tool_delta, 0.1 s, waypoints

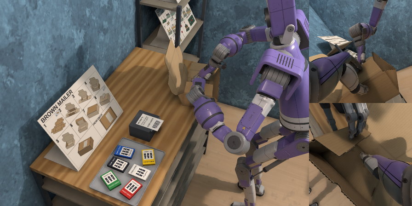R 303 1220 1451, 29 96 -1, -96 29 1, 27, tips 55 104 74, 27 144 97, 5 147 109, -18 145 97. L 237 1154 1326, 8 89 45, -17 46 -87, 54, tips 15 -12 125, 21 -82 125, 4 -81 125, -13 -82 122. Base. Camera 2067, 0 68 73, 100 0 0

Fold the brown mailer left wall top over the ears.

R499500503505500500482t500500500i499500500m501486511r500500500 L499499501500500500501t500500500i500502500m499496502r500500500 B500500500
